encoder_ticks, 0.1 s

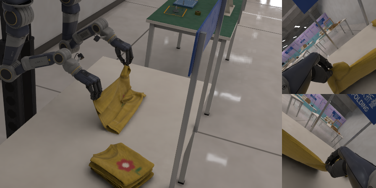R joints 1 -9 -10 121 -9 -58 9, 455 -158 153, 32 0 -95, 95 1 32, 0, tips 15 44 122, 20 56 125, 4 53 124, -13 51 121, -28 52 109. L joints -1 2 -14 124 -12 -74 13, 465 139 204, 30 0 -95, -95 0 -30, 0, tips 16 -44 122, 23 -55 126, 3 -53 124, -13 -48 122, -28 -50 109. Torso joints 653. Base. Camera 1145 -1489 1051, -29 82 -50, 91 39 11
2059,1949,1933,3430,1941,1390,2147,0,15,44,122,20,56,125,4,53,124,-13,51,121,-28,52,109,2035,2075,1890,3464,1907,1208,2197,0,16,-44,122,23,-55,126,3,-53,124,-13,-48,122,-28,-50,109,653,0,0,2048

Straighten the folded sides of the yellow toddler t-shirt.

2057,1928,1932,3473,1928,1426,2150,0,18,63,112,20,42,119,5,49,122,-13,51,121,-28,52,109,2026,2071,1883,3511,1881,1217,2201,0,18,-66,112,20,-38,118,4,-47,121,-13,-48,122,-28,-50,109,653,0,0,2048
